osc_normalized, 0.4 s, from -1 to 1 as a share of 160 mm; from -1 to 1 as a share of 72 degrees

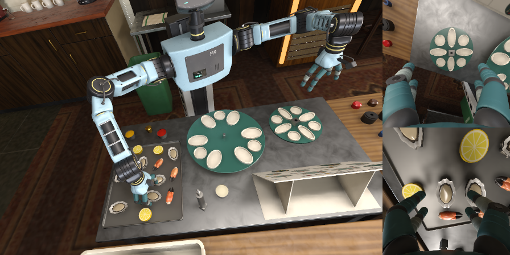R 478 -467 70, 0 0 -100, -84 55 0, 75, tips 19 -45 131, 19 46 131, -19 46 131, -19 -46 132. L 451 354 272, 0 0 -100, 0 -100 0, 112, tips 19 66 131, 19 -66 131, -19 -66 131, -19 66 131. Base. Camera 864 -310 824, -63 14 -77, 39 91 -15

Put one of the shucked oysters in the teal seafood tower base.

[0.007, 0.005, -0.128, 0.000, 0.000, 0.000, -0.08, 0.000, 0.032, 0.003, 0.000, -0.032, 0.004, 0.000, -0.034, 0.004, 0.000, 0.024, 0.004, 0.000, 0.000, 0.000, 0.000, 0.000, 0.000, -1.00, 0.000, 0.000, 0.000, 0.000, 0.000, 0.000, 0.000, 0.000, 0.000, 0.000, 0.000, 0.000, 0.000, 0.000, 0.000]
